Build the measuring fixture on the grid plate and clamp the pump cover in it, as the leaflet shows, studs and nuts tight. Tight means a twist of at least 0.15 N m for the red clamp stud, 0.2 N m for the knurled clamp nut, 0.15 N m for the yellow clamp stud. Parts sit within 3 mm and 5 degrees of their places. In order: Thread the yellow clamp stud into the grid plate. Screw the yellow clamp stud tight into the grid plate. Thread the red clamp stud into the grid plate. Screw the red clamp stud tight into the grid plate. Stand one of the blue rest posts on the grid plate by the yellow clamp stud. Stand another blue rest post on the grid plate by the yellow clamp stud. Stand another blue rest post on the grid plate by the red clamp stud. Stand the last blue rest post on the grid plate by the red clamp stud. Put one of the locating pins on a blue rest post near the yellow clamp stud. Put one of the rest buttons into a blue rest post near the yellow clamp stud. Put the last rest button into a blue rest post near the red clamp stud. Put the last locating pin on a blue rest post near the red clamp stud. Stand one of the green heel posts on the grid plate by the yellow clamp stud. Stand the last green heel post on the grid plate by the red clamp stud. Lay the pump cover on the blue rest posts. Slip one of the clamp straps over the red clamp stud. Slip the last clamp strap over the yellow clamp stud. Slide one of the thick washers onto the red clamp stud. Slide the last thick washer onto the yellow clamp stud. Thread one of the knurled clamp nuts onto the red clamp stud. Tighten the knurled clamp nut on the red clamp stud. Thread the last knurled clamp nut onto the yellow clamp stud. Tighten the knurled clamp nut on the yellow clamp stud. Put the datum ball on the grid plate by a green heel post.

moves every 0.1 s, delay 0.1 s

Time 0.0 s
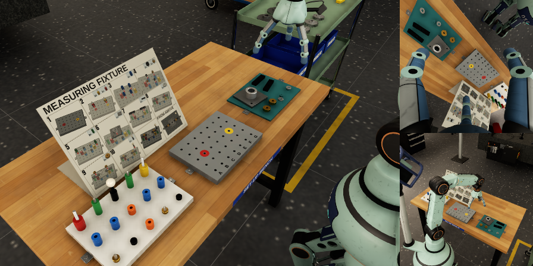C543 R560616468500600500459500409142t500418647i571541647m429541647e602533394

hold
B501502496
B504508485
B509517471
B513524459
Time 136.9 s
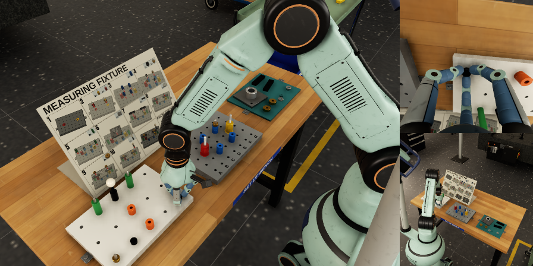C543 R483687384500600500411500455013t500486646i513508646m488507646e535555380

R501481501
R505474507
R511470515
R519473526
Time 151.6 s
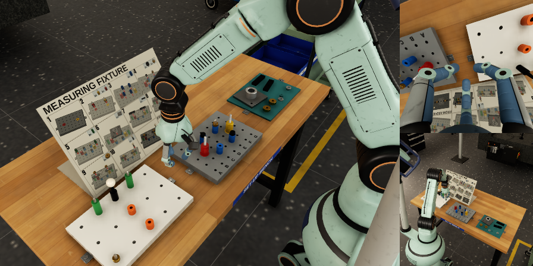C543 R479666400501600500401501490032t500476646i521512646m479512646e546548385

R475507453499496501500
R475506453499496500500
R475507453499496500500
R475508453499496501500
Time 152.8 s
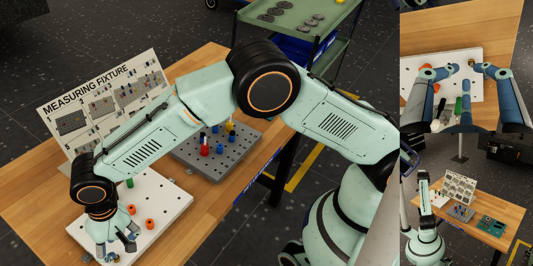C543 R447680341501600500403501477032t500476646i521512646m479512646e520571358

R498517497
R500508500500499501500
hold
hold
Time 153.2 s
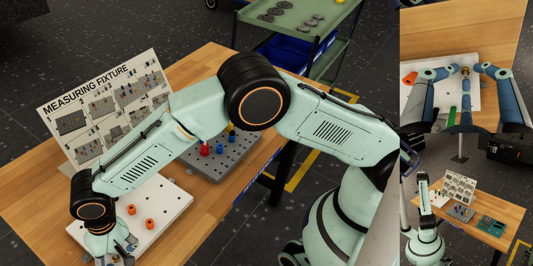C543 R447686339500600500403500476032t500476646i521512646m479512646e517576356

hold
R500503501t500504500i496498500m504498500
R501505502
R501504502t500504500m504498500
Rt500504500i496498500m504498500
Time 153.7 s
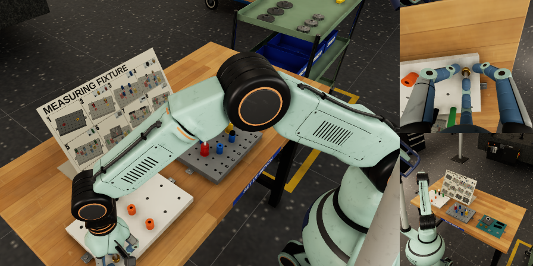C543 R447687339500600500403500476026t500479646i519511646m482510646e517576356

Rt500504500m504498500
Rt500504500i496498500m504498500
Rt500504500i496498500m504498500
Rt500504500i496498500m504498500
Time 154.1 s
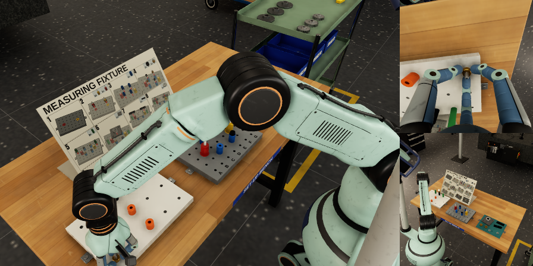C543 R447687339500600500403500476017t500483646i515509646m486508646e517576356

R500502500t500501500i499499500m501499500
R500502500t500503498i495497497m505497497
R500499500t500506497i491495495m509495495
R501495500t500508496i489494494m511494494
R500487500
R501481501m510495495
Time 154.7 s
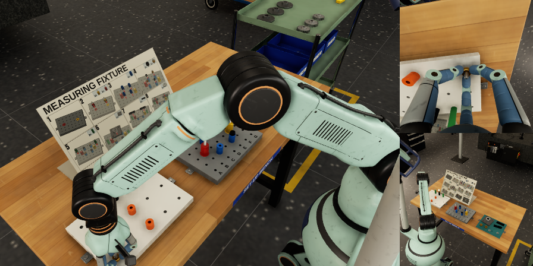C543 R447686339500600500403500476013t500485646i513507646m488507646e517575356

R505474507
R511471515
R520476528
R527484538
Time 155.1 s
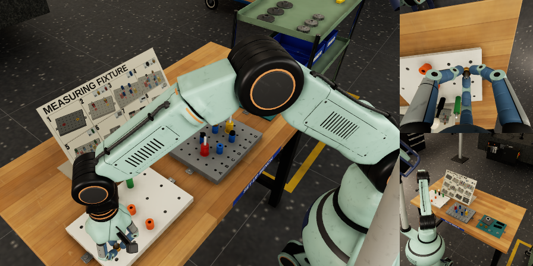C543 R449676343500600500403500476013t500485646i513507646m488507646e522568358

R531490543
R532494544500499499500
R533496544500498499500
R531497543
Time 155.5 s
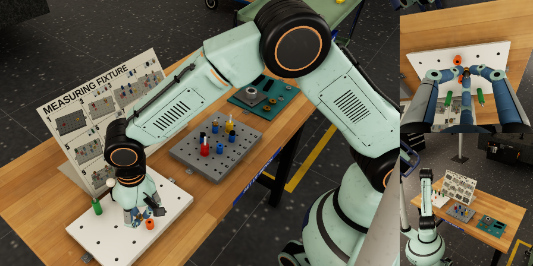C543 R462671360500600499403499475013t500485646i513507646m488507646e532556368

R531497543501499500500
R532497543501498500500
R533497544
R533497545500498499500
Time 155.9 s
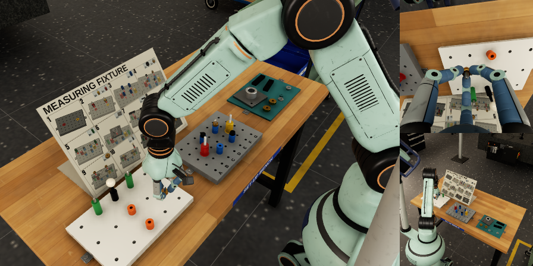C543 R476670379499600500404499473013t500486646i513507646m488507646e542549376

R531497544
R530497543501499499500
R532497545501499499500
R533496545
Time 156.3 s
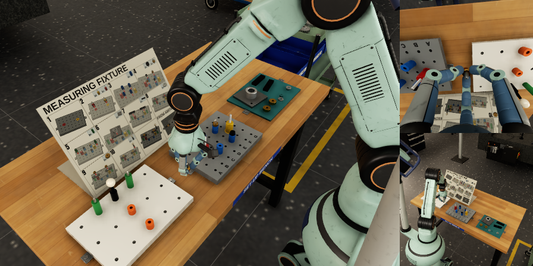C543 R493668400500600499404499471013t500486646i513507646m488507646e553544384

R532496544501499500500
R531497543501498499500
R531502542
R529509539
